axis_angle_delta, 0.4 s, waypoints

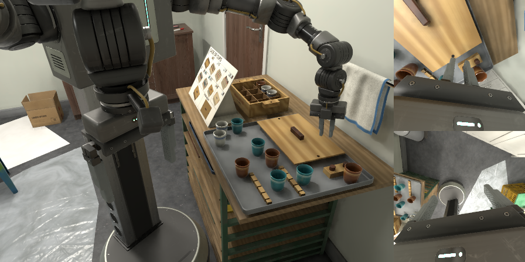R 544 -275 430, 0 0 -100, 0 -100 0, 110. L 559 483 131, 9 3 -100, 97 23 10, 21. Base. Camera 863 -449 718, -62 58 -53, 71 70 -7

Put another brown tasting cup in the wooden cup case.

right position: 0.0 0.0 0.0
left position: 5.4 -3.0 -0.1; rotation: 0.56 -0.80 0.22 0.1
base: 0.0 0.0 0.0
